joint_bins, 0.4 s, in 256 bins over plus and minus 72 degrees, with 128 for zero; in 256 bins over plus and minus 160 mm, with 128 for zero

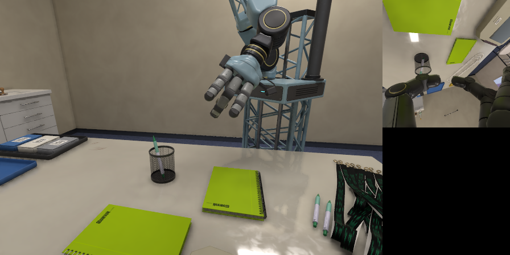R joints 2 31 53 134 82 -53 -104, 563 287 230, 62 -9 -78, 53 78 34, 22, tips 0 -24 158, 30 125 157, 0 21 160, -30 125 157. Torso joints 530. Camera 900 701 361, -51 -81 -30, -84 54 -2

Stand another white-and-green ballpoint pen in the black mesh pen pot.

117 131 134 129 130 118 178 37 128 128 128 128 128 128 128 128 128 128 128 128 128
